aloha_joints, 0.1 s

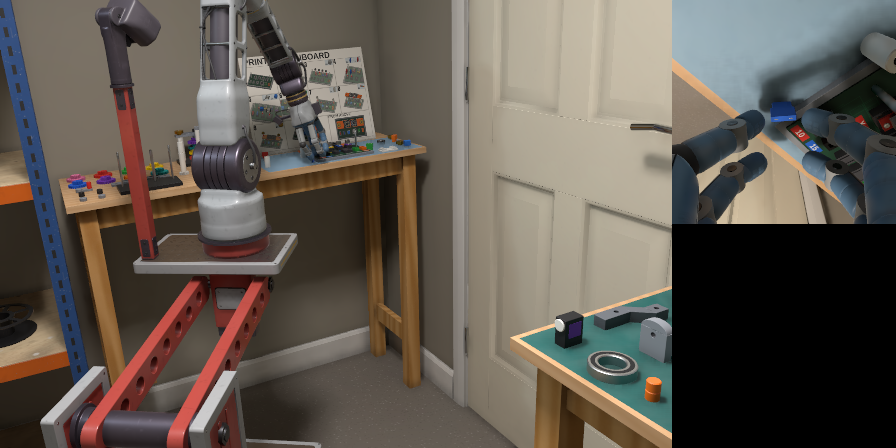R joints 10 7 128 -24 40 10, 718 -134 882, 8 -28 -96, 100 -2 9, 26, tips 18 -21 147, 18 21 147, -18 22 147, -18 -22 147. Torso joints 262. Base. Camera -1076 -506 1272, 93 17 -32, 16 -98 -6
[0.168, 0.117, 2.234, -0.412, 0.703, 0.168, 0.21, 0.018, -0.021, 0.147, 0.018, 0.021, 0.147, -0.018, 0.022, 0.147, -0.018, -0.022, 0.147, 0.262, 0.000, 0.000, 0.000]

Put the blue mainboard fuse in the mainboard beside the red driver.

[0.168, 0.123, 2.239, -0.418, 0.691, 0.175, 0.14, 0.018, -0.015, 0.147, 0.018, 0.016, 0.147, -0.018, 0.016, 0.147, -0.018, -0.016, 0.147, 0.262, 0.000, 0.000, 0.000]
